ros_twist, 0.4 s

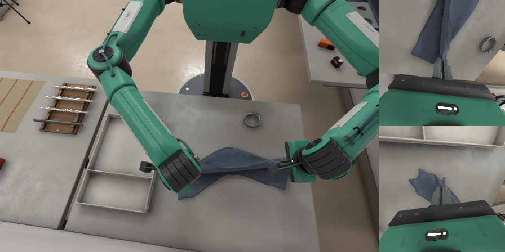R 686 -77 867, -28 -5 -96, -94 -21 28, 4. L 616 233 866, -27 -6 -96, -94 -21 28, 4. Base. Camera 864 -13 1514, -46 -10 -88, -15 99 -3

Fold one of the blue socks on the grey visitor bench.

right_twist: {linear: {x: 0.052, y: -0.001, z: -0.056}, angular: {x: -0.02, y: 0.10, z: 0.01}}
right_gripper: {position: 0.006}
left_twist: {linear: {x: 0.049, y: 0.000, z: -0.055}, angular: {x: -0.03, y: 0.10, z: 0.00}}
left_gripper: {position: 0.006}
cmd_vel: {linear: {x: 0.000, y: 0.000}, angular: {z: 0.000}}
